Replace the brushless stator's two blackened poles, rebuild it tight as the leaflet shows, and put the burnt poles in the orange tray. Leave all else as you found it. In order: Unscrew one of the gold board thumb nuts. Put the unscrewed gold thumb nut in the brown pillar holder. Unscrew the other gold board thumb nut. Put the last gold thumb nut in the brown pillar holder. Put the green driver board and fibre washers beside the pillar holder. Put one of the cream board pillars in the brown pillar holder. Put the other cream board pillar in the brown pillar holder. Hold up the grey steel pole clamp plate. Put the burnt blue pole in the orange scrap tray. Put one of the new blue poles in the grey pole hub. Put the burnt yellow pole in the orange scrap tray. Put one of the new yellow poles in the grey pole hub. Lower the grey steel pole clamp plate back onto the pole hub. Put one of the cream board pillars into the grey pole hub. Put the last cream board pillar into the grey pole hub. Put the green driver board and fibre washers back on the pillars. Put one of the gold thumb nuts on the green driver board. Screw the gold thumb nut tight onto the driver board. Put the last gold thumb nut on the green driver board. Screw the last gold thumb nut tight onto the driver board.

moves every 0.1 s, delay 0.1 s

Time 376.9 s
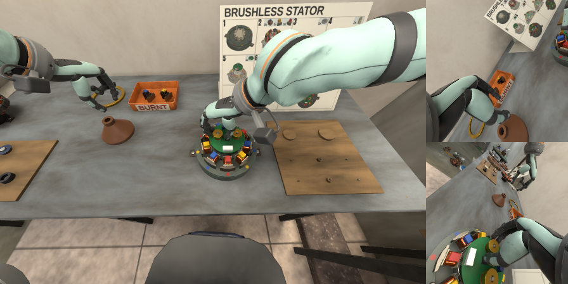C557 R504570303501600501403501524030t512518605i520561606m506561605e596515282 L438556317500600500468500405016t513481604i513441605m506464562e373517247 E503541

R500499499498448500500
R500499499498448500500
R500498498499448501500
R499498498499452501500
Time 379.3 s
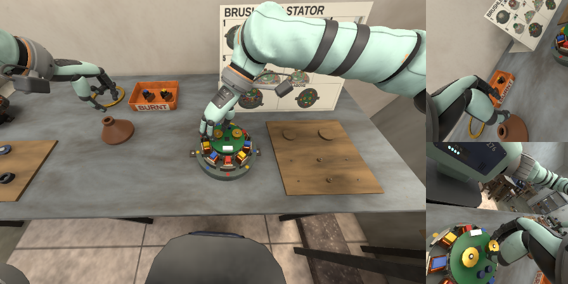C557 R503570303500600500414501449018t510523604i521553605m505555605e589529290 L438556317500600500467500405016t513481604i513441605m506464562e373517247 E503541

R500498500500534500500t506518495m500491497
R500498500500534501500t507519494i498491497
R501498499500534501500
R501498499500534500500t508522493i497490497m499490496
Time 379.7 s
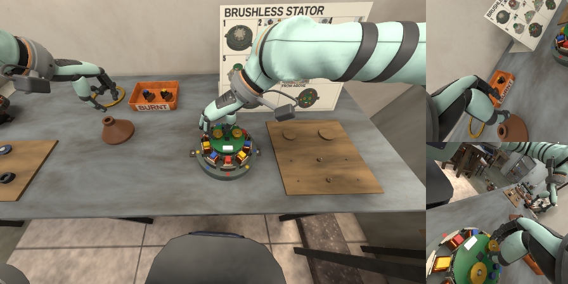C557 R503570303500600500400500506018t509524604i521553605m506555605e596519283 L438556317500600500467500405016t513481604i513441605m506464562e373517247 E503541

R501498499500535500500t508523492i497489496m499488495
R501498500500535500500t509523492
R501498500500535500500t510523492
R501498500500535500500
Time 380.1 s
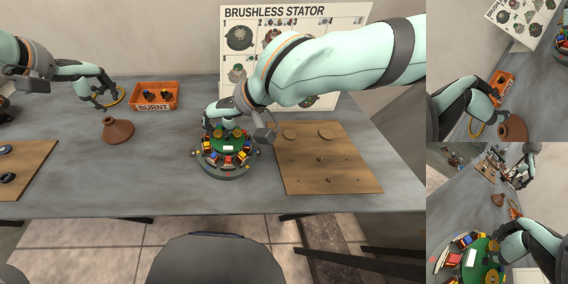C557 R503570303500600500413501549017t508525604i521553605m506556605e595510280 L438556317500600500468500405016t513481604i513441605m506464562e374517247 E503541

R501498500500535500500
R502498499500535500500t513523491i497489496
R501498498500535500500e465475497
R500498497500535500500t515522491i497486495
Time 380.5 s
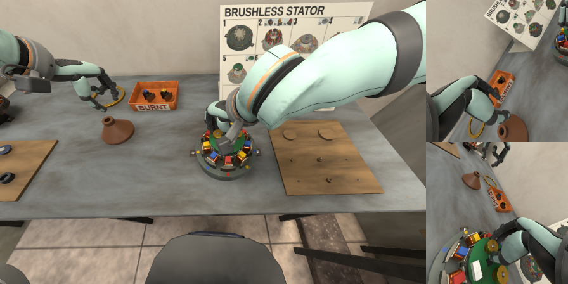C557 R504570303500600499455501589015t506526603i521554605m506553604e582497278 L438556317500600500468500405016t513481604i513441605m506464562e373517247 E503541

R498498496500535500500
R497498496500535499500t516520492i497485494m499494497
R495498496500535499500t508521493i497486496m499493498
R494498497500530500500
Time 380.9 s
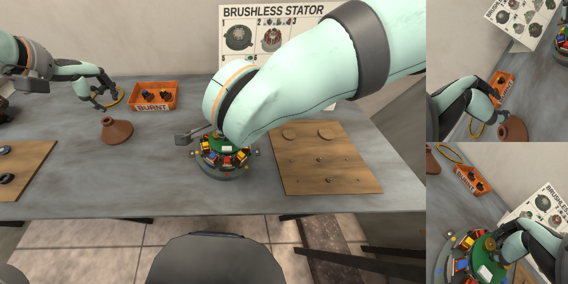C557 R504570303500600500506500600007t506531602i521554605m505547602e564487274 L438556317500600500468500405016t513481604i513441605m506464562e373517247 E503541

R494497497500521500500
R495498497500514500500t511515494i497485495m500494498
R495498497499512500500i497484495m500493497
R495498497499511500500
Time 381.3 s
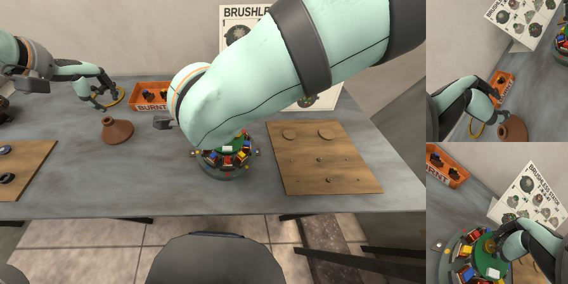C557 R504570303500600501534499594000t504539600i521552605m504547603e557484272 L438556317500600500468500405016t513481604i513441605m506464562e373517247 E503541

R495498496500511500500t511512496
R495498496499517500500m500492497
R495498496499526501500
R495498496499524501500
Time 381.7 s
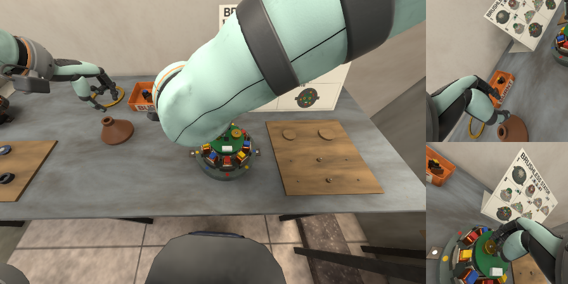C557 R504570303500600500557499582000t502541599i522550606m504547604e547481268 L438556317500600500468500405016t513481604i513441605m506464562e373517247 E503541

R495498496499513500500t512511496i496486495m500490496
R495498497
hold
hold
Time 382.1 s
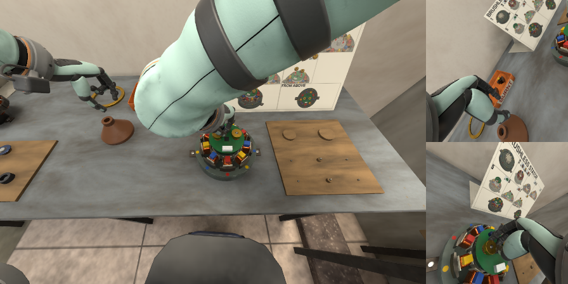C557 R504570303500600501570499571000t502543599i522549606m505547604e543481267 L438556317500600500468500405016t513481604i513441605m506464562e373517247 E503541

R499498499500500500500
hold
R498499497t511510496i495486495m499490495
hold
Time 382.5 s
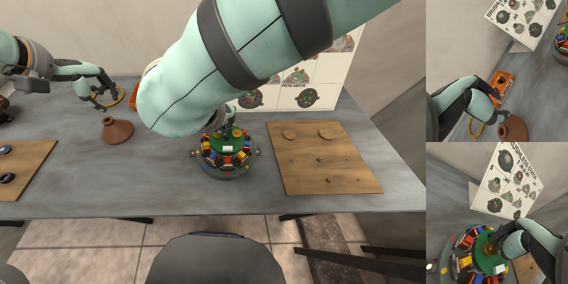C557 R505570304501600502570498571000t503544598i522547605m505546604e544481267 L438556317500600500468500405016t513481604i513441605m506464562e373517247 E503541

R500499499500500500500
Rt512510496
hold
hold
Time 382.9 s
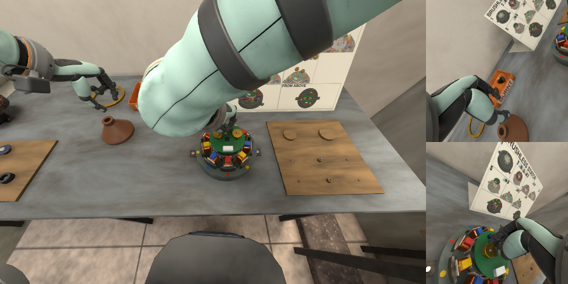C557 R505570304501600502570497571000t503544598i519545605m504547605e544481267 L438556317500600500468500405016t513481604i513441605m506464562e374517247 E503541

R501498498500500500500i498488495
hold
Rt510510496m501488494
hold
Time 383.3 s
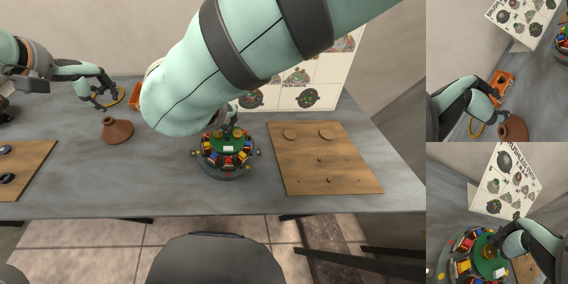C557 R506570305502600503571496571000t506544599i521541604m504548606e544481267 L438556317500600500468500405016t513481604i513441605m506464562e374517247 E503541

Ri496492496
R496499494498499501500t507503499i497496498m498492495
R492499492497498502500t506487504i499507500m498502498
R492499492497498502500t505474506i500516501m498510499
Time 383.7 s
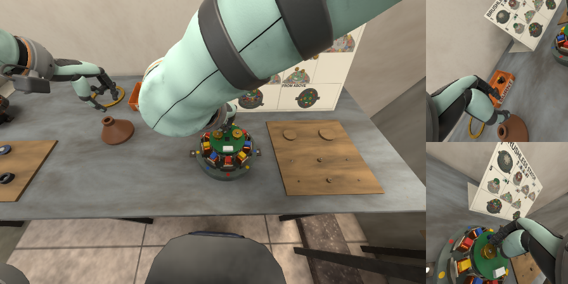C558 R505570304501600502570498572000t507547598i520545605m507551606e544481267 L438556317500600500468500405016t513481604i513441605m506464562e373517247 E503541

R493498492498498501500t505469507i501516500m499510499
R493498493499497501500t506463508i500515500
R492498494499493501500t507458508i500506500m499504500
R493499496499478500500t508469506
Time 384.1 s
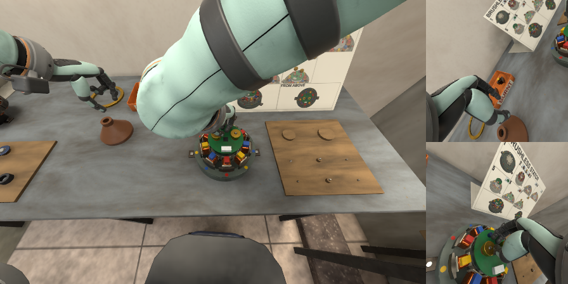C557 R504569303500600501567499574010t509537599i520560605m506560605e544481267 L438556317500600500468500405016t513481604i513441605m506464562e373517247 E503541

R496503496498462500500t506468505
R497503496498454501500t507465505
R497503495499452501500t508462505
R498505494499452500500t506463503
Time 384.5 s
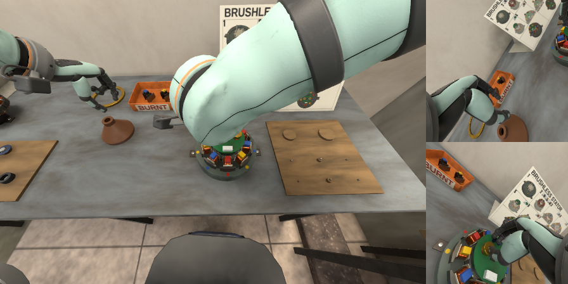C557 R503568304500600501507499600025t514524602i520561605m505560605e566486274 L438556317500600500467500405016t513481604i513441605m506464562e373517247 E503541

R500506495499454500500t505468501
R501500499500470501500t497505500
Rt495518501
Rt495521501
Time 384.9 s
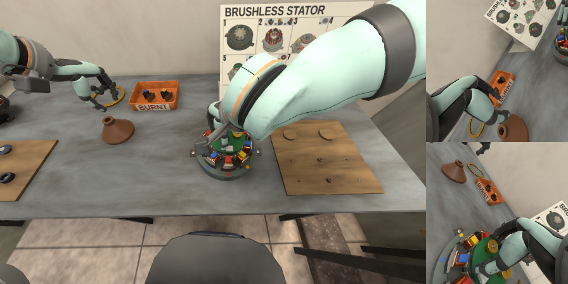C557 R503570303500600500464500593044t515504605i520561605m505560605e580495277 L438556317500600500468500405016t513481604i513441605m506464562e373517247 E503541

R500499498t497515500
Rt499508499
hold
Rt500504500i500494500m500495500
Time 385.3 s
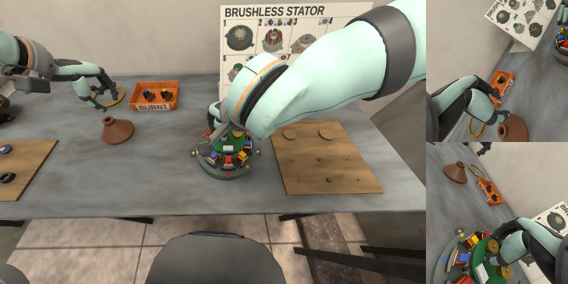C557 R503570303500600500464500593030t513518604i520561605m505560605e581495278 L438556317500600500468500405016t513481604i513441605m506464562e374517247 E503541

Rt500504500
Rt500504500i500494500m500495500
R501499499500501500500t500505500i500494500m500495500
R501499499500502500500t500505500i500499500m500499500
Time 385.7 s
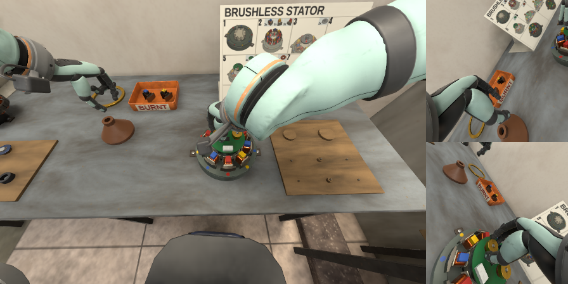C557 R503570303500600500464500593021t513522605i520556606m505556606e581495278 L438556317500600500468500405016t513481604i513441605m506464562e374517247 E503541

R501498498500502500500t500503499i499497499m500498499
R501499498500503500500t501512496i498493497m500494497
R501499499500506500500t502520493i498488496m500489495
R501498499500511500500t503523492i498486496m500488495
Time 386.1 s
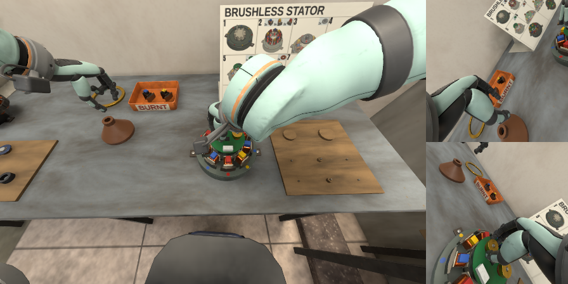C557 R503570303500600500468500595019t512523604i520555605m505555605e580495278 L438556317500600500468500405016t513481604i513441605m506464562e374517247 E503541

R501498499500518500500t503523492
R501498499500523500500t504523492
R501498499500524500500t506523492
R501498498501524500500m499488495
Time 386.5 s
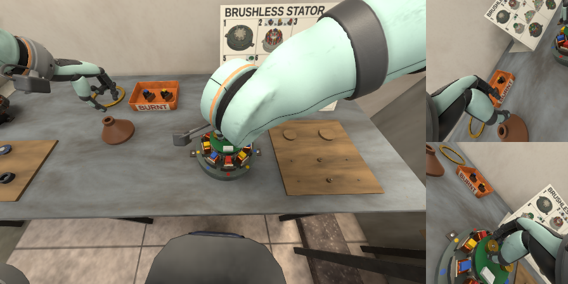C557 R504570303500600499501501600018t508524604i521553605m506555605e569488275 L438556317500600500468500405016t513481604i513441605m506464562e374517247 E503541

R501498499501524500500t510523491
R501498499500524500500
R501498499500524499500
R500498499500519499500t514522492
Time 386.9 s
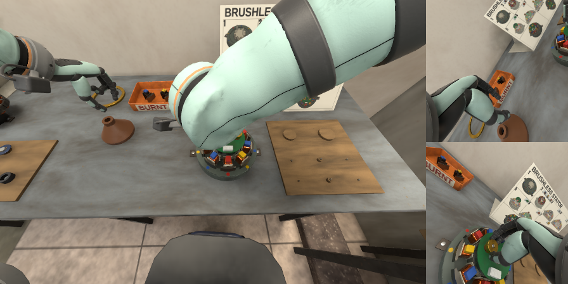C557 R504570303500600500537500593016t506525603i521554606m506554605e556483271 L438556317500600500468500405016t513481604i513441605m506464562e374517247 E503541

R500498499500510500500
hold
Rt514523491i497487495
hold
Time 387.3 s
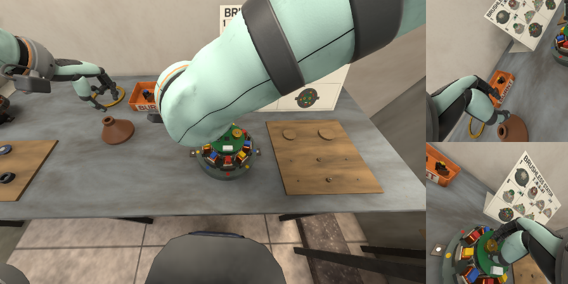C557 R504570303500600500545500589016t508525604i521554606m506553604e553482270 L438556317500600500468500405016t513481604i513441605m506464562e373517248 E503541

R499498499500503500500
R499498499500511500500t515523491
R499498500500516500500
R499498500500518500500
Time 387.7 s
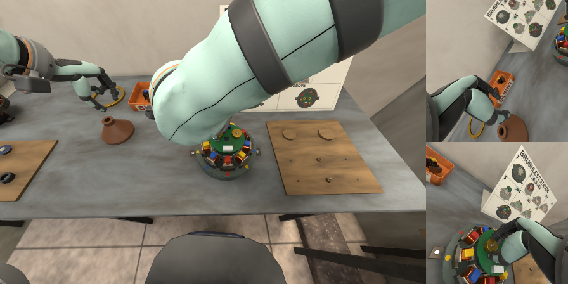C557 R504570303500600500557500582016t508525604i520554605m506552604e548482269 L438556317500600500468500405016t513481604i513441605m506464562e373517247 E503541

R499498500500515500500e487502499
Rt516523491i497486495m498491496
R499498500500502501500
hold
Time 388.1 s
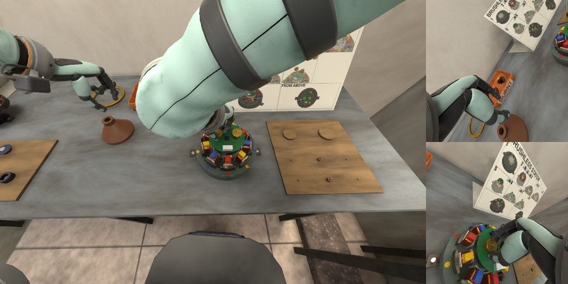C557 R504570303500600500567500574014t508525604i520554605m504550603e545481268 L438556317500600500468500405016t513481604i513441605m506464562e373517248 E503541

Rm500495499
R499499500500500500500
hold
hold
Ri498484494m500498498
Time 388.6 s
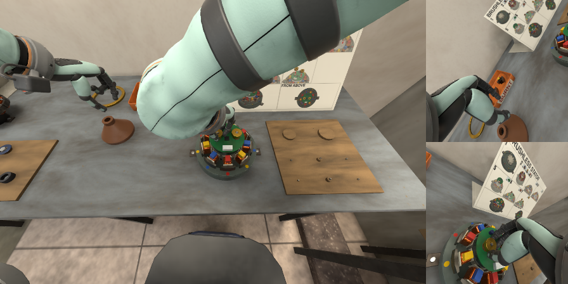C557 R504570303500600500568500574013t510526604i520554605m504548603e545481268 L438556317500600500468500405016t513481604i513441605m506464562e373517248 E503541

Rt510515495i498490497m500498499
R497499502500499500500t503504499i499498499m500499500
R496498502t500499500i499501500m500501501
R497498502500500501500t501499500i500501500m500501500
Rt502498500i500502500m500502500
R498498501t502498500i500502500m500502500
